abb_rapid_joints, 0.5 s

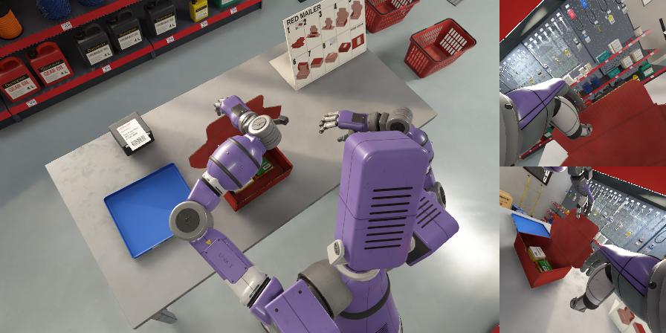R joints 15 48 33 127 84 -79 -18, 401 -303 211, 28 20 -94, 76 56 34, 58, tips 15 11 125, 21 83 125, 4 83 125, -13 84 122. L joints 109 17 -76 97 33 -90 74, 598 -25 305, 37 1 -93, -93 -3 -37, 29, tips 15 -25 124, 21 -68 125, 4 -69 126, -13 -70 122. Torso joints 483. Base. Camera 89 331 1235, 32 -29 -90, -58 -81 6
T_ROB_R: MoveAbsJ [15.2,47.6,32.8,127.3,83.7,-78.7,-17.8], vmax, fine, tool0;
T_ROB_R: g_MoveTo 57.6;
T_ROB_R: Set_thumb [14.8,10.5,124.6];
T_ROB_R: Set_index [21.3,83.0,125.4];
T_ROB_R: Set_middle [3.8,83.2,125.5];
T_ROB_R: Set_ring [-12.7,83.8,121.5];
T_ROB_L: MoveAbsJ [108.9,16.8,-75.9,97.0,33.4,-90.4,73.9], vmax, fine, tool0;
T_ROB_L: g_MoveTo 29.1;
T_ROB_L: Set_thumb [15.2,-24.6,124.2];
T_ROB_L: Set_index [20.8,-68.4,125.1];
T_ROB_L: Set_middle [4.0,-69.0,125.8];
T_ROB_L: Set_ring [-12.6,-69.5,121.9];
Set_torso [482.8];
Set_base [0.0,0.0,0.0];

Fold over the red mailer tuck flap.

T_ROB_R: Set_thumb [15.1,10.7,124.3];
T_ROB_R: Set_index [20.5,83.5,125.4];
T_ROB_R: Set_middle [3.2,84.0,125.7];
T_ROB_L: MoveAbsJ [108.7,16.9,-76.0,97.0,33.3,-90.4,74.0], vmax, fine, tool0;
T_ROB_L: g_MoveTo 20.6;
T_ROB_L: Set_thumb [15.2,-28.6,124.2];
T_ROB_L: Set_index [20.8,-64.4,125.1];
T_ROB_L: Set_middle [4.0,-63.0,124.8];
T_ROB_L: Set_ring [-12.6,-63.6,121.9];
Set_base [-0.2,-0.2,0.0];
